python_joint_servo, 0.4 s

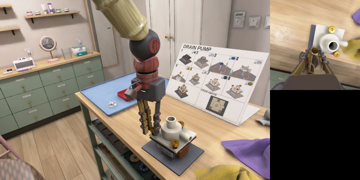R joints 4 7 36 102 1 35 -18, 523 -28 102, 1 1 -100, 24 -97 0, 22. Torso joints 255. Camera 209 -385 466, 54 73 -42, 77 -63 -11
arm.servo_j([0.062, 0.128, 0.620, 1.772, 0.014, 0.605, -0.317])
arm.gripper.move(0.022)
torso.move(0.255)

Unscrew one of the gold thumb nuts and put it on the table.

arm.servo_j([0.048, 0.129, 0.620, 1.771, -0.003, 0.610, 0.238])
arm.gripper.move(0.037)
